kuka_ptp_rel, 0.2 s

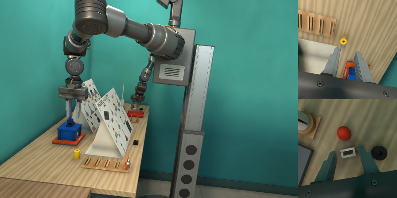R joints 57 82 -123 107 -14 -43 -26, 270 -612 32, 24 -35 -91, -83 -56 0, 44. L joints 108 47 -129 116 -62 0 66, 453 344 229, 0 0 -100, 100 0 0, 28. Torso joints 852. Base. Camera 120 1257 546, 2 -97 -23, -99 -4 10

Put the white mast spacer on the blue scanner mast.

R: PTP_REL {A1 -0.83, A2 -1.11, A3 -0.28, A4 -1.12, A5 1.00, A6 -0.30, A7 0.12}
R: GRIP(42.0)
